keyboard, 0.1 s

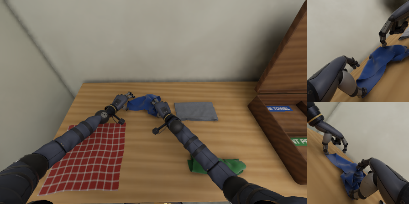R 12 630 470, -27 79 55, -34 -62 71, 69, tips 15 4 124, 24 89 125, 6 89 125, -10 40 66, -21 39 59. L -153 631 525, 30 79 54, -38 62 -69, 69, tips 15 -5 125, 23 -89 126, 6 -89 125, -10 -41 66, -22 -39 59. Base. Head 0 50. Camera 671, 0 77 64, 100 0 0

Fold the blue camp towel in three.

R> d3 s6 z7 L> s2 z9
